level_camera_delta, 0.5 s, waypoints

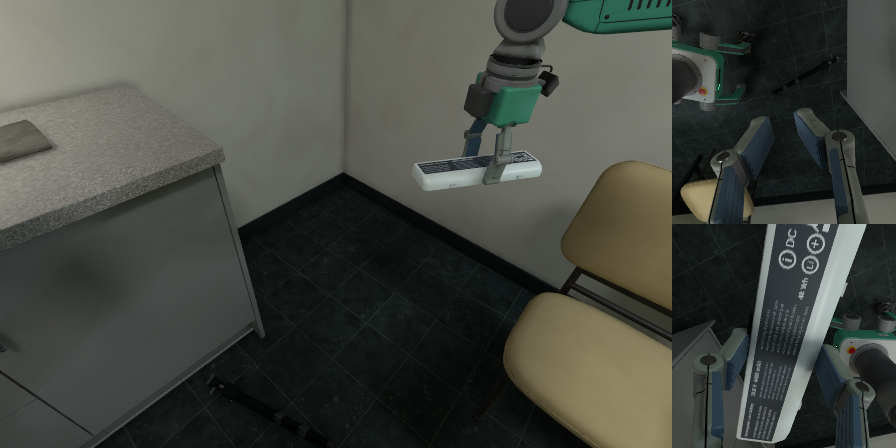R 230 276 456, 1 100 0, 21 0 -98, 53. L -374 223 189, 0 100 0, -74 0 68, 21. Base. Head -22 41. Camera 542, 0 66 75, 100 0 0

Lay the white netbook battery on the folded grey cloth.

R499498499500500500490 L499500499 B525602568 E501500
